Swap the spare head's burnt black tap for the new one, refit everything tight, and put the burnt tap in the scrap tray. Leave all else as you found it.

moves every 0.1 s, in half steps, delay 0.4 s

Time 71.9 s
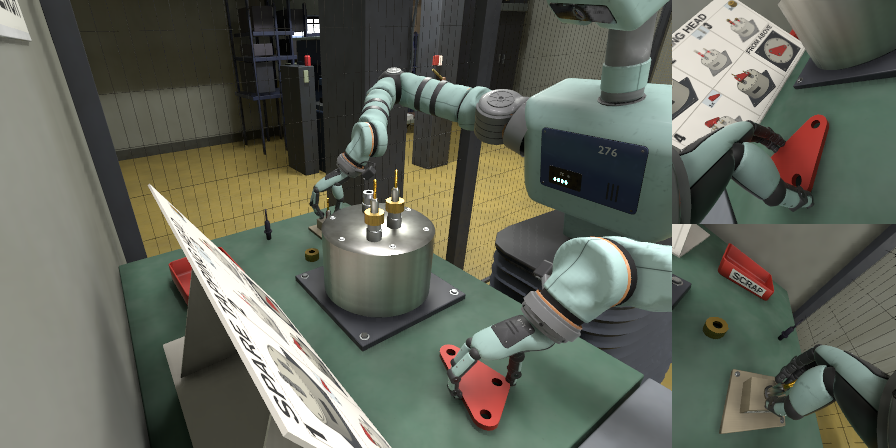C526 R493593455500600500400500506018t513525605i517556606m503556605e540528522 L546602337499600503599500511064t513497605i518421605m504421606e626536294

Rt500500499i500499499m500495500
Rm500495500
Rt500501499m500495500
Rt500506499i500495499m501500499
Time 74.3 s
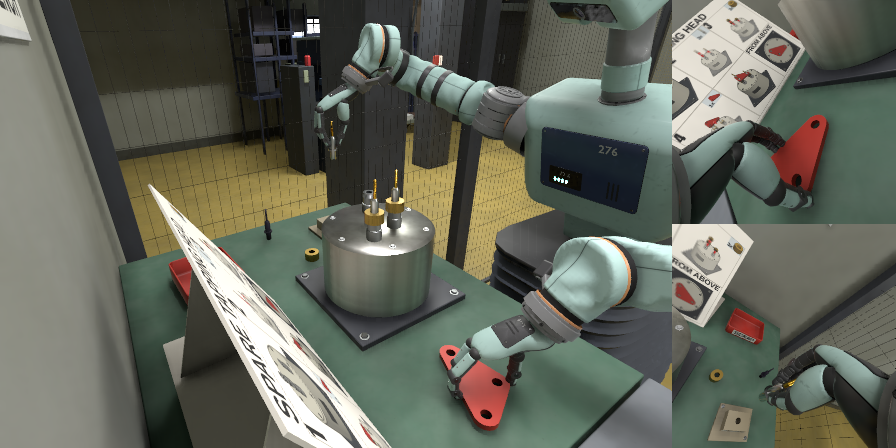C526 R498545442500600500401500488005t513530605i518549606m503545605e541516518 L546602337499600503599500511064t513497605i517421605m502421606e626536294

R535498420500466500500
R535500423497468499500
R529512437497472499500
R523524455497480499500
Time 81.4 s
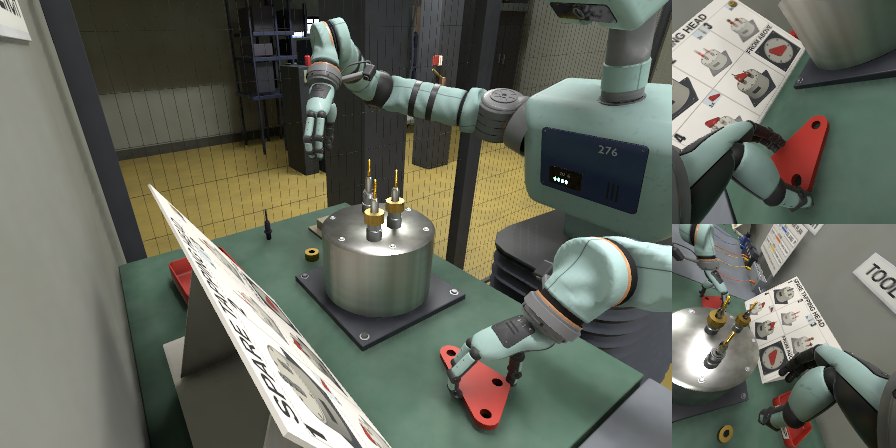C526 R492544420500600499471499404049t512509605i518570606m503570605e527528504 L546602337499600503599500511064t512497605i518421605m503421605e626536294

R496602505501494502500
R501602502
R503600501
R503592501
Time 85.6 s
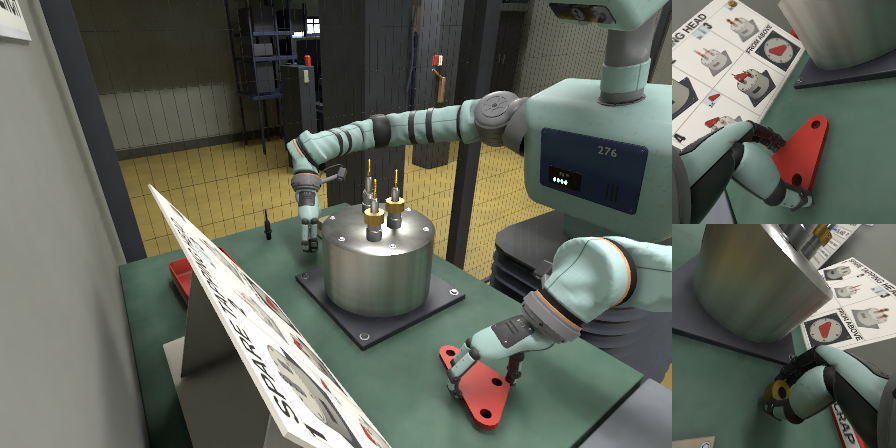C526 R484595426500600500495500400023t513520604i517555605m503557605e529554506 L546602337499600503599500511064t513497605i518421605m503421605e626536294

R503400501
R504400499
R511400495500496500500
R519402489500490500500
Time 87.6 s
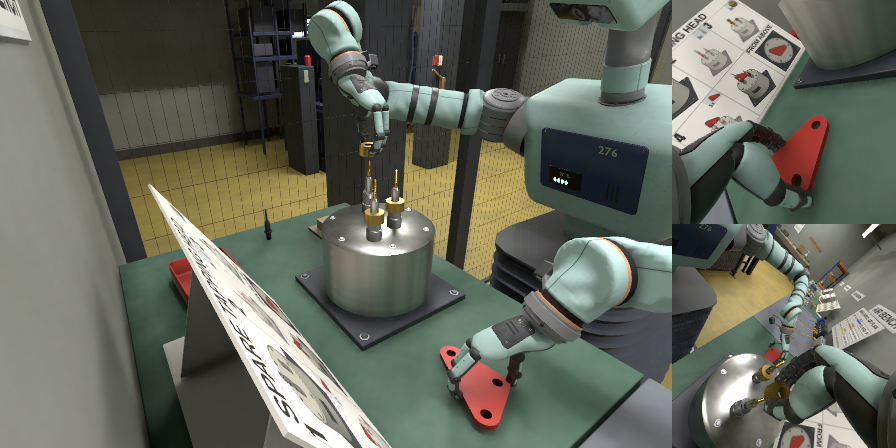C526 R514540407499600500547500412023t513520604i517554605m503557605e521530487 L546602337499600503599500511064t513497605i518421605m503421605e626536294

R499532503500486500500
R501540502500478500500
R503544501500474500500
R503542501500472500500
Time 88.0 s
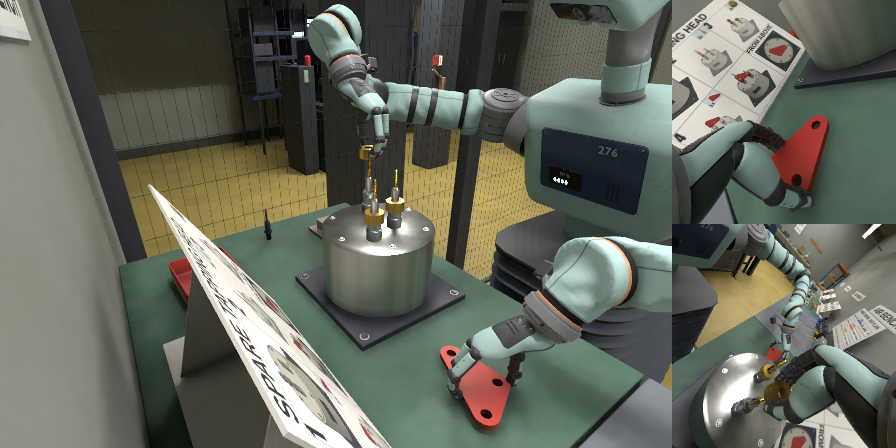C526 R514542407500600500548500412023t513520604i517554605m503557605e521531487 L546602337499600503599500511064t513497605i518421605m503421605e626536294

R503534501500478500500
R504526502500486500500
R501524502
R500516500501498502500
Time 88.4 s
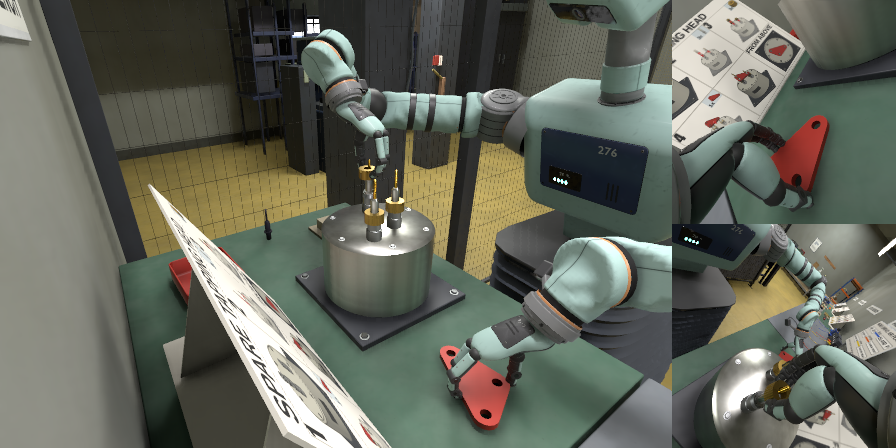C526 R513550407500600500560500420023t513520604i517554605m503557605e521536486 L546602337499600503599500511064t513497605i518421605m503421605e626536294

R501508502
hold
hold
R500498500500548500500
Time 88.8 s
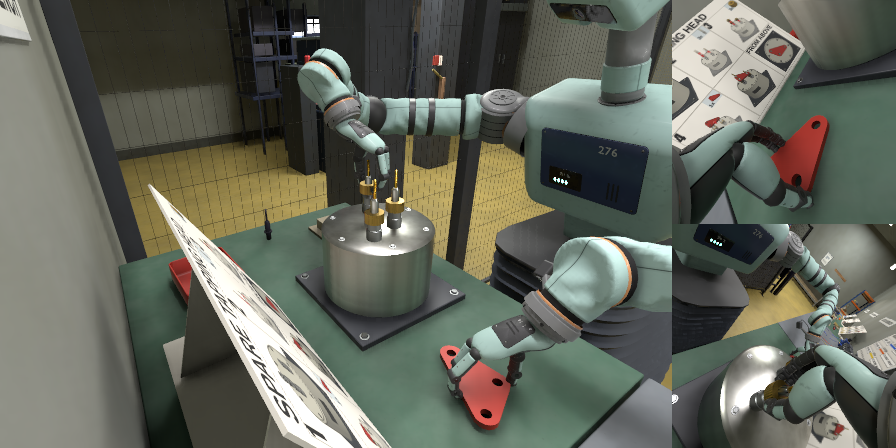C526 R514557408500600500569500428023t514520604i517554605m503556605e520541485 L546602337499600503599500511064t513497605i518421605m503421605e626536294

R500498500500596500500
R498496501500612500500
R498496501498614501500
R499498503498614501500t500517495m501493497
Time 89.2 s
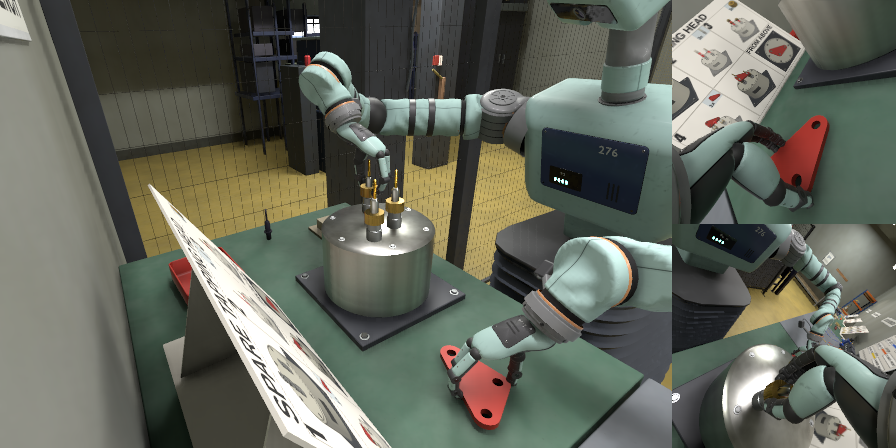C526 R514558408500600501566501425023t514520605i517555605m503556605e520541485 L546602337499600503599500511064t513497605i518421605m503421605e626536294

R499498503498612501500
R499498506500614500500
R499498506500614500500
R502498506499614503500t500515496
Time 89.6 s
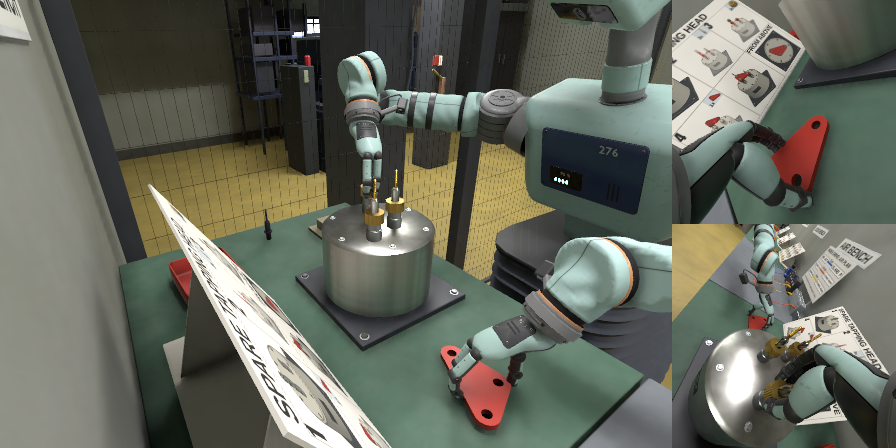C526 R514558407500600502487501401022t514521604i517555605m503557605e524537498 L546602337499600503599500511064t513497605i518421605m503421605e626536294

R502498506499614503500
R502498506501614502500
R504496507501612502500
R504496507501598502500e530416412
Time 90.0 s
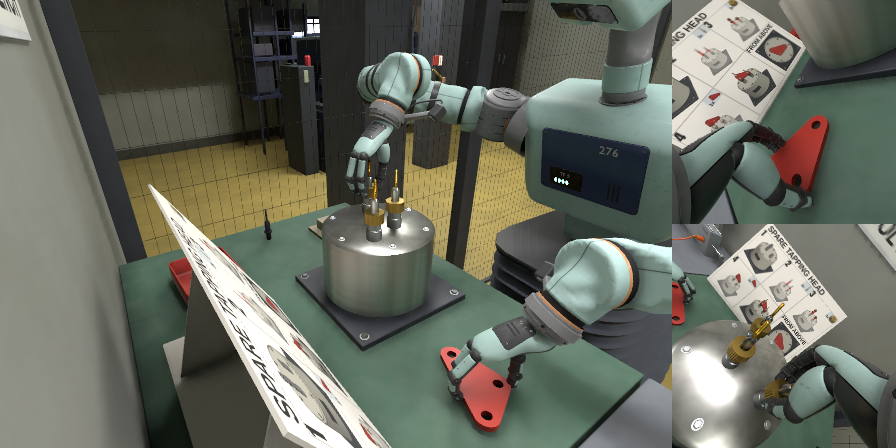C526 R513559407502600501416502445022t514522604i518556605m504558605e525525496 L546602337499600503599500511064t513497605i518421605m503421605e626536294

R507498507503586501500e554398412
R507498507503578501500t499510498i500491498m500495499e580386407
R507496507501564502500t499502500i500498500m500499500e579410417
R506496505499528503500t499499500i500501500m500501500e551452454
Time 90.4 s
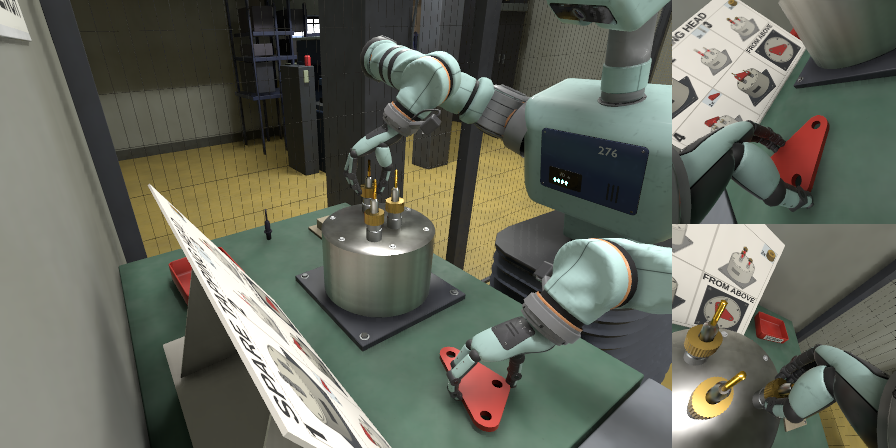C526 R513559407501600500403501526023t514522604i518556606m504558605e526508478 L546602337500600503599500511064t513497605i518421605m503421605e626536294

R503496505498462501500t498498500m500501500e503492522
R503498505497408499500t499498500i499501500m500502500
R503498505497388499500t499497500i499501500m500502500
R502498503497384499500t499495500i499504499m500505500
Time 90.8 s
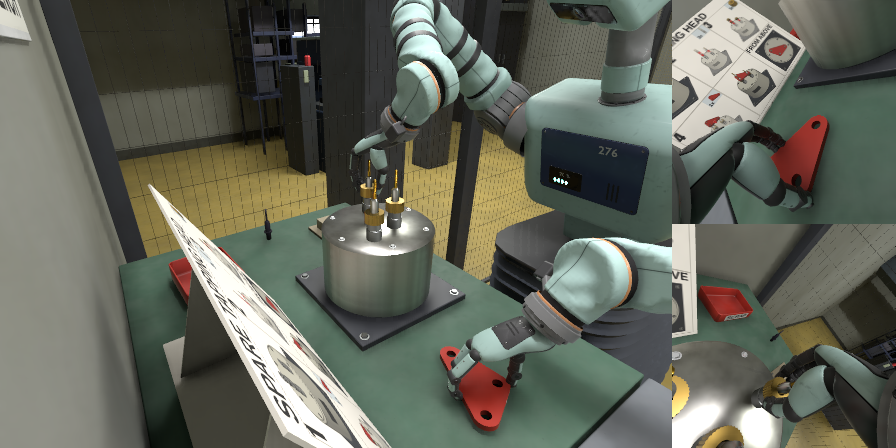C526 R513558407501600501428500569024t516521605i519558606m504559605e541486460 L546602337499600503599500511064t513497605i518421605m503421605e626536294

R500498500497382499500m500503500
R501496502498382501500t499497500i500503499
R502496503498384501500t499499500i500501500
R502496503497382499500
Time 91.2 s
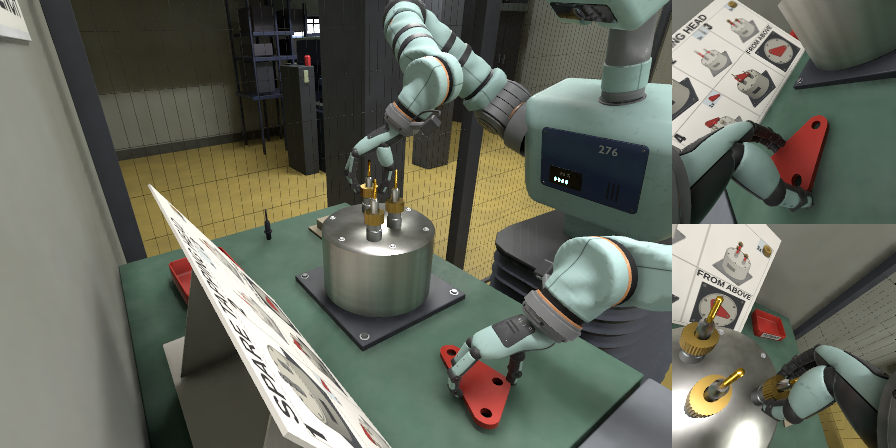C526 R514559407501600501400501509030t514519605i518562606m504561605e537489474 L546602337499600503599500511064t513497605i518421605m503421605e626536294

R499496503496382498500i500499500
R498496501496384498500
R499496498497384499500
R501496497499384498500
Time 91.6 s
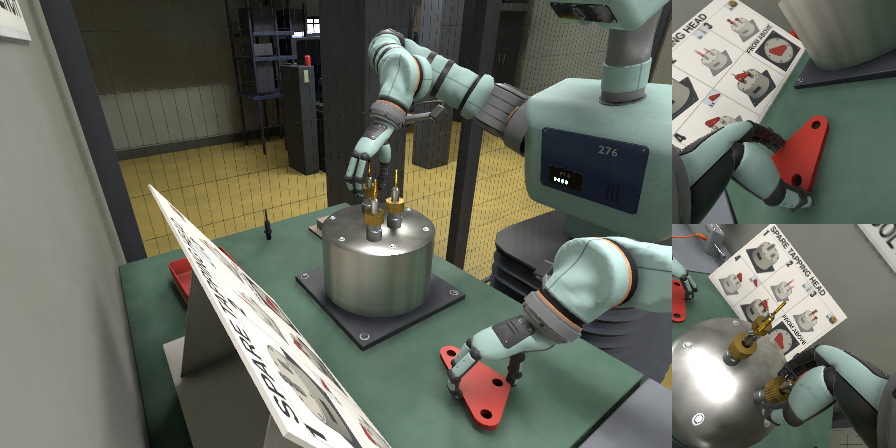C526 R514559407500600502431502427036t513515605i517565605m504563605e532505496 L546602337499600503599500511064t513497605i518421605m503421605e626536294

R502496499498382497500
R504496499498390497500t500504500i500496500m500496500
R506496498499414498500t500505500i500495500m500495500e467556426
R506496498502444499500t500505500m500495500e471584435
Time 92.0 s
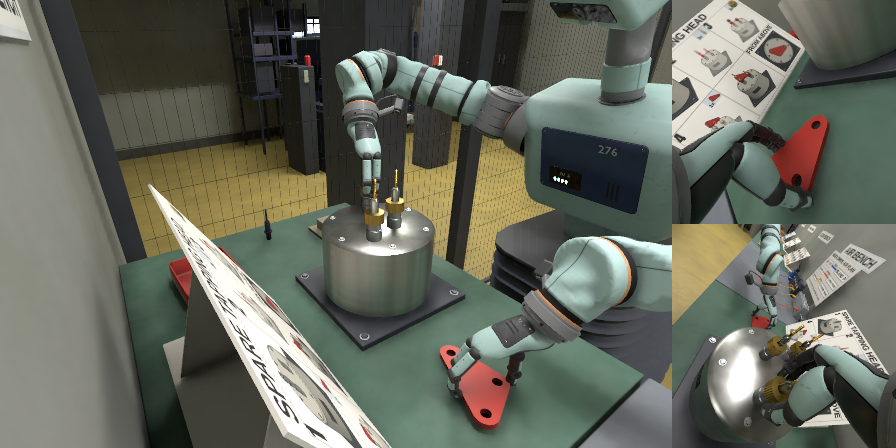C526 R513559408498600502514502401036t513515605i517564605m504563605e530516501 L546602337499600503599500511064t513497605i518421605m503421605e626536294

R501498502502474499500t500505500i500495500m500495500e483564461
Rt499500500i500495500m500495500
Rt499501500i500499500m500499500
R503498501500514500500t500508498i500496499m500498499
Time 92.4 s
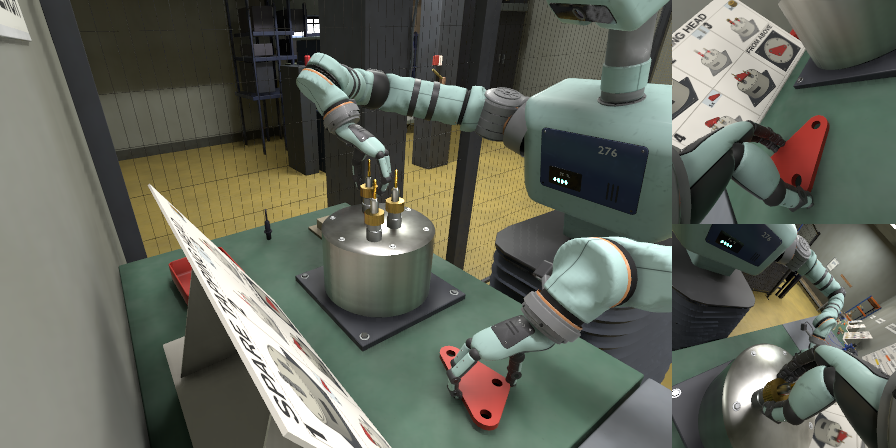C526 R513559407499600500576500436029t513518605i517560605m504560605e522526488 L546602337499600503599500511064t513497605i518421605m503421605e626536294

R501498502500558500500t501515496i500493498m500497498
R501498502500600500500t501518495i500491497m500495498
R502496503500614500500
R503496501500616500500i499490497m500493498
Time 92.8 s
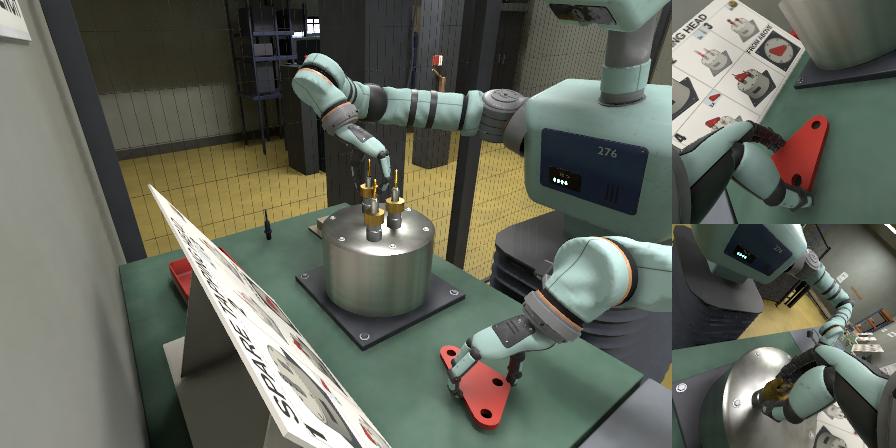C526 R513559407499600500580500439027t513518605i517558606m504557606e520533484 L546602337499600503599500511064t513497605i518421605m503421605e626536294

R503496501498616501500i499489497
R503496501498618501500
R503498501498618501500
R501498502498616501500
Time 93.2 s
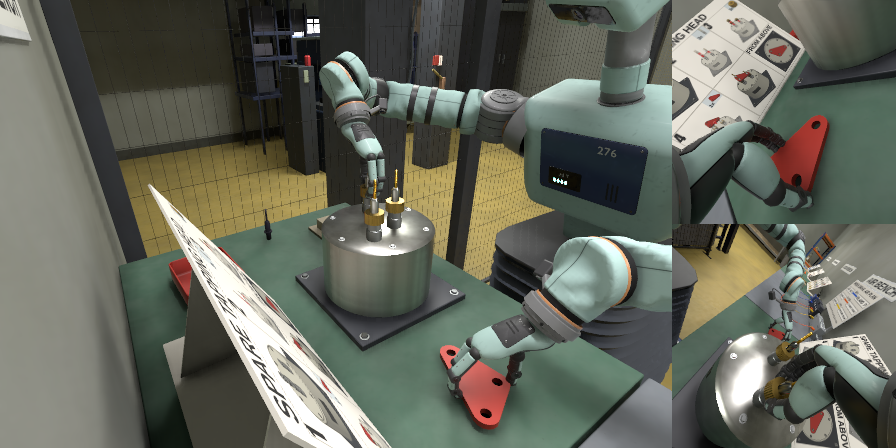C526 R513559408500600502518502402024t513522604i518558605m503558605e524531497 L546602337499600503599500511064t513497605i518421605m503421605e626537294

R501496502500618500500
R502496503500618500500
R502498503501618502500
R504498502504616502500
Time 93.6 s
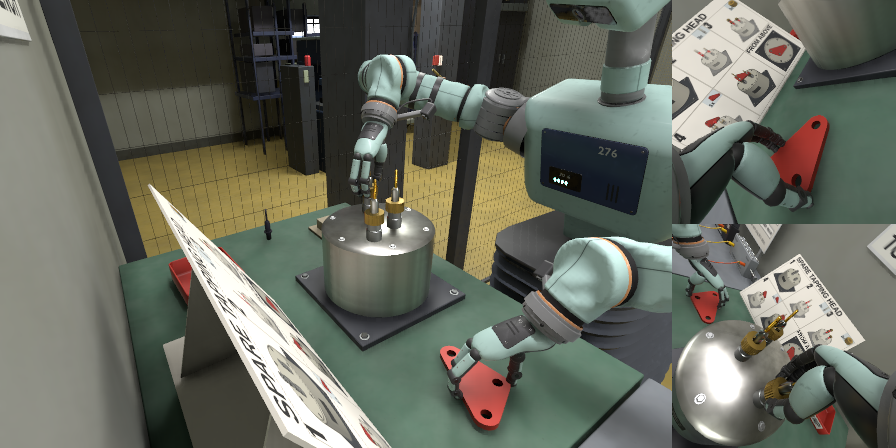C526 R513559407501600501435501424023t513522604i518557605m503558605e527521500 L546602337499600503599500511064t513497605i518421605m503421605e626537294

R504496502504614502500e533416388
R505498504503608501500t501511497i500492498m500495498e561402386
R505498504503586501500t500503500i500498500m500499500e577404397
R502494503501548502500t500499500i500501500m500501500e566434426
